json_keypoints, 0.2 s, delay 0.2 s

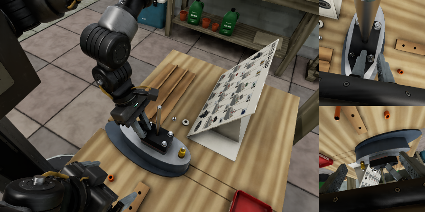R 469 -9 992, 17 56 -81, -96 29 0, 110. L 473 172 948, 43 -8 -90, -18 -98 0, 23. Base. Camera 602 -128 1468, -18 61 -77, 94 34 5
{"right": {"points": [448.1, -76.7, 1089.0, 530.9, -28.1, 992.0, 406.6, 10.0, 992.2]}, "left": {"points": [421.9, 181.4, 1056.3, 469.7, 150.8, 948.4, 477.3, 193.2, 948.3]}, "base": [0.0, 0.0, 0.000]}

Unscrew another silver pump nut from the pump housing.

{"right": {"points": [448.1, -76.5, 1089.0, 530.8, -27.9, 992.0, 406.6, 10.1, 992.2]}, "left": {"points": [422.0, 181.4, 1052.1, 469.8, 150.8, 944.2, 477.4, 193.3, 944.2]}}
